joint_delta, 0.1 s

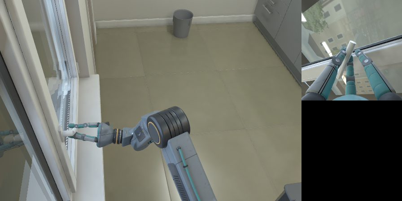R joints 69 48 106 88 101 44, 476 -494 1103, 98 -14 11, 18 78 -60, 19, tips 0 -24 157, 12 12 155, -11 0 153. Torso joints 544. Camera 327 188 1989, -14 -67 -73, -99 15 5

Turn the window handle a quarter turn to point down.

R495486533474474629525t500576450i500500500m497485496
